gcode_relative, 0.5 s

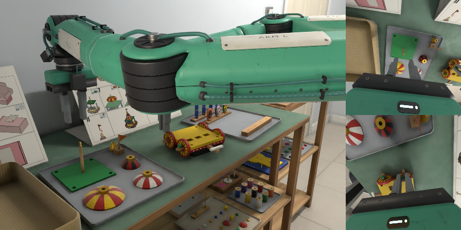R 686 105 78, 0 1 -100, 95 -30 0, 11. L 769 358 169, 0 0 -100, -19 -98 0, 30. Base. Camera 130 815 436, 56 -76 -33, -81 -59 0

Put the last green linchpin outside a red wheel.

T1 G91 G1 X-0.5 Y-1.2 Z-0.2 A0.0 B0.0 C0.0 S0.0
